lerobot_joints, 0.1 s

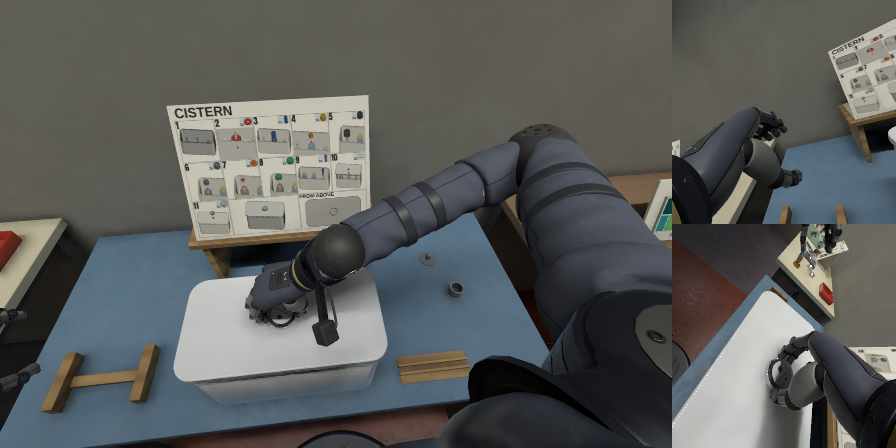R joints 77 45 -104 131 44 -48 34, 378 -48 248, 8 -4 -100, 42 91 0, 45, tips 14 17 124, 24 76 125, 6 76 125, -10 42 56, -22 42 51. L joints -46 69 20 132 -7 -19 88, 458 311 331, 55 -31 -78, -82 0 -57, 65, tips 15 -7 124, 21 -86 125, 4 -86 125, -12 -87 122, -28 -90 109. Torso joints 810. Base. Head -26 49. Camera 120 -34 778, 59 -28 -76, -44 -90 0
{"right_j1.pos": 77.3, "right_j2.pos": 44.9, "right_j3.pos": -104.3, "right_j4.pos": 130.7, "right_j5.pos": 43.6, "right_j6.pos": -48.1, "right_j7.pos": 33.6, "right_grip.pos": 46, "right_thumb_x.pos": 14.0, "right_thumb_y.pos": 16.5, "right_thumb_z.pos": 124.4, "right_index_x.pos": 24.3, "right_index_y.pos": 76.2, "right_index_z.pos": 124.9, "right_middle_x.pos": 6.4, "right_middle_y.pos": 75.9, "right_middle_z.pos": 125.2, "right_ring_x.pos": -9.7, "right_ring_y.pos": 42.2, "right_ring_z.pos": 56.0, "right_little_x.pos": -21.8, "right_little_y.pos": 41.6, "right_little_z.pos": 50.7, "left_j1.pos": -45.8, "left_j2.pos": 69.5, "left_j3.pos": 20.3, "left_j4.pos": 132.1, "left_j5.pos": -7.3, "left_j6.pos": -18.9, "left_j7.pos": 87.6, "left_grip.pos": 67, "left_thumb_x.pos": 15.4, "left_thumb_y.pos": -6.8, "left_thumb_z.pos": 124.4, "left_index_x.pos": 21.2, "left_index_y.pos": -86.3, "left_index_z.pos": 125.5, "left_middle_x.pos": 4.4, "left_middle_y.pos": -86.5, "left_middle_z.pos": 125.3, "left_ring_x.pos": -12.5, "left_ring_y.pos": -87.1, "left_ring_z.pos": 121.7, "left_little_x.pos": -27.6, "left_little_y.pos": -89.8, "left_little_z.pos": 108.9, "t1.pos": 810.3, "forward.pos": 0.0, "left.pos": 0.0, "turn_left.pos": 0.0, "pan.pos": -25.9, "tilt.pos": 49.3}

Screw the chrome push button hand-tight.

{"right_j1.pos": 68.9, "right_j2.pos": 39.8, "right_j3.pos": -98.3, "right_j4.pos": 134.7, "right_j5.pos": 28.3, "right_j6.pos": -71.8, "right_j7.pos": 62.2, "right_grip.pos": 31, "right_thumb_x.pos": 17.2, "right_thumb_y.pos": 36.5, "right_thumb_z.pos": 121.2, "right_index_x.pos": 22.7, "right_index_y.pos": 64.9, "right_index_z.pos": 123.2, "right_middle_x.pos": 6.0, "right_middle_y.pos": 65.2, "right_middle_z.pos": 122.0, "right_ring_x.pos": -9.9, "right_ring_y.pos": 41.6, "right_ring_z.pos": 56.5, "right_little_x.pos": -21.4, "right_little_y.pos": 41.6, "right_little_z.pos": 50.7, "left_j1.pos": -45.8, "left_j2.pos": 69.6, "left_j3.pos": 20.3, "left_j4.pos": 132.1, "left_j5.pos": -7.2, "left_j6.pos": -18.9, "left_j7.pos": 87.6, "left_grip.pos": 67, "left_thumb_x.pos": 15.5, "left_thumb_y.pos": -6.9, "left_thumb_z.pos": 124.4, "left_index_x.pos": 21.2, "left_index_y.pos": -86.5, "left_index_z.pos": 125.5, "left_middle_x.pos": 4.4, "left_middle_y.pos": -86.6, "left_middle_z.pos": 125.3, "left_ring_x.pos": -12.5, "left_ring_y.pos": -87.2, "left_ring_z.pos": 121.7, "left_little_x.pos": -27.7, "left_little_y.pos": -90.5, "left_little_z.pos": 108.9, "t1.pos": 809.8, "forward.pos": 0.0, "left.pos": 0.0, "turn_left.pos": 0.0, "pan.pos": -25.7, "tilt.pos": 49.3}
